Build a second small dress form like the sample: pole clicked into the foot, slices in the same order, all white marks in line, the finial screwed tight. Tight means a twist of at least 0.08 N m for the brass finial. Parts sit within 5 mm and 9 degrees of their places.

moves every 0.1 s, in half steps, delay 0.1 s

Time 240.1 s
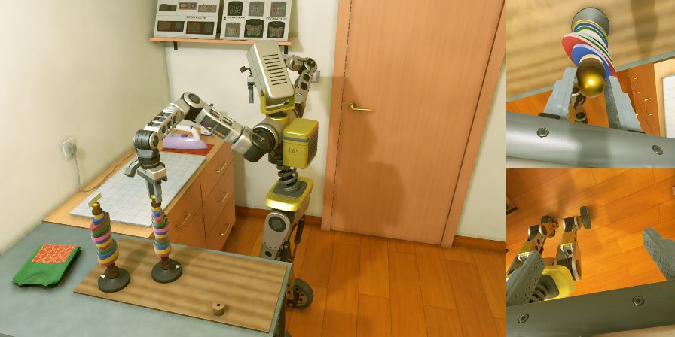C528 R504660746500600499543500590110e570625765 L414677537500600500423500564033e439619605

L500500500502384501500
L500500500502384501500
L501500498500386500500
L500500500501386498500e487524501
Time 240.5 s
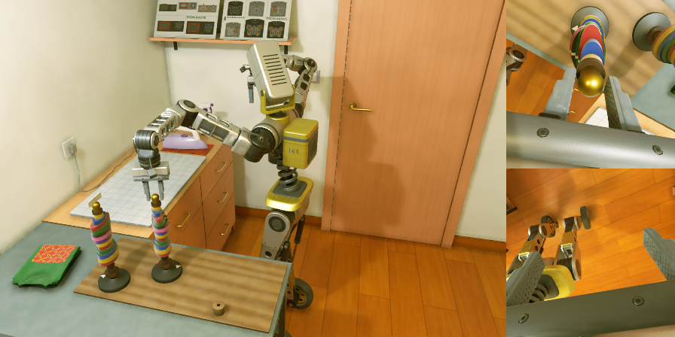C528 R504660746500600499543500590110e570625765 L414677537499600500402499483033e435626606

L500500500501384498500
L500500500500384500500
L500500500500384500500
L500500500500384500500
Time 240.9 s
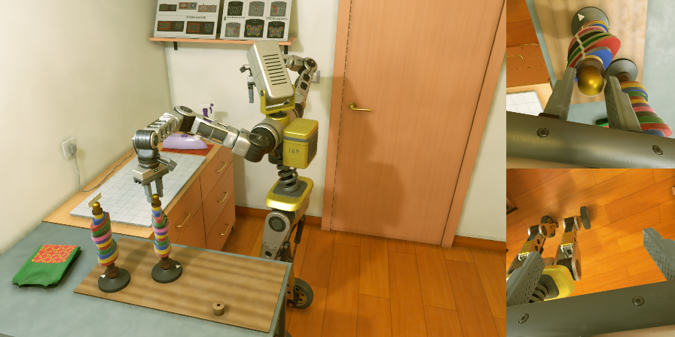C528 R504660746500600499543500590110e570625765 L414677537500600500450500413033e432632606

L501500498500384500496
L500500500502414501500
L500500500502462501496
L500500500500492500500
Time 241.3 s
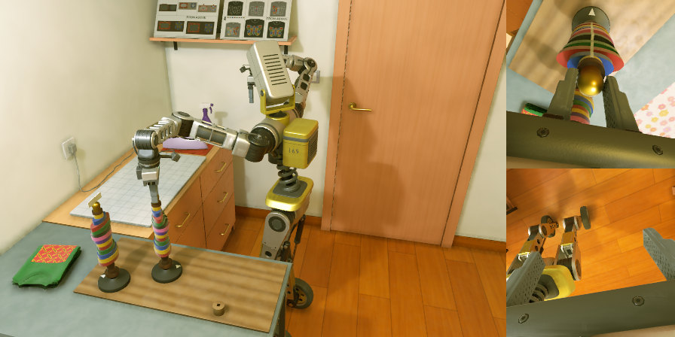C528 R504660746500600499543500590110e570625765 L414677537500600500518500402027e429637606

L500500500500500500496
hold
hold
L500500500500530500500
L500500500500576500500
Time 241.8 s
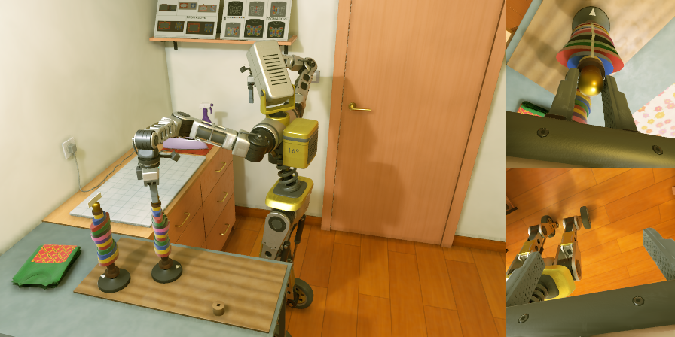C528 R504660746500600499543500590110e570625765 L414677537500600500517500401027e429637606

L500500500500606500500e511472502
L500500500500614500500
L500500500500616500500
L500500500499616502500
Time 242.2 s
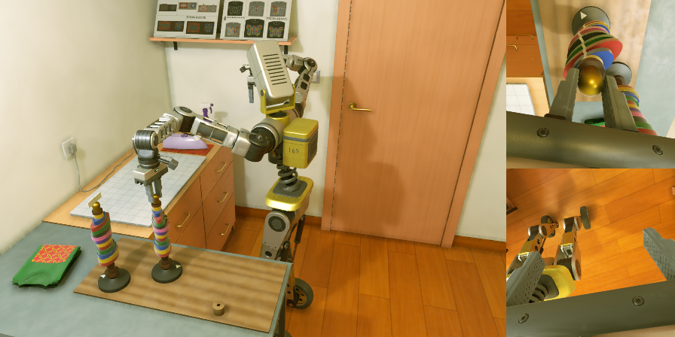C528 R504660746500600499543500590110e570625765 L414677537500600501442500418027e431632606

L500500500499616502500
L500500500498616499500
L500500500498616499500
L500502500500614500500e521466497
